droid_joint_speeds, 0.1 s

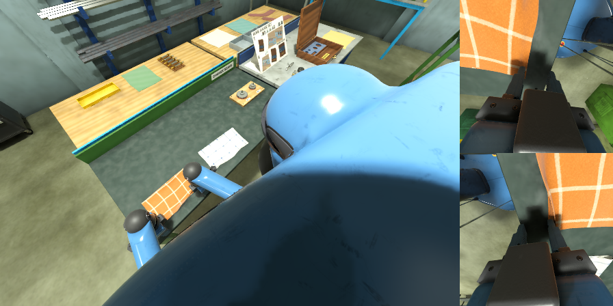R joints -19 -12 117 0 -107 -71, 339 -127 20, -3 0 -100, 100 0 -3, 46. L joints -21 -11 116 0 -107 -69, 337 118 21, -3 1 -100, -100 0 3, 46. Torso joints 755. Base. Camera 75 -49 804, 34 -37 -87, -74 -67 0

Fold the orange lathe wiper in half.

[-0.04, -0.08, 0.08, 0.00, 0.00, 0.04, 0.51, -0.06, -0.07, 0.06, 0.00, 0.01, 0.06, 0.51, 0.000, 0.000, 0.000, 0.00]
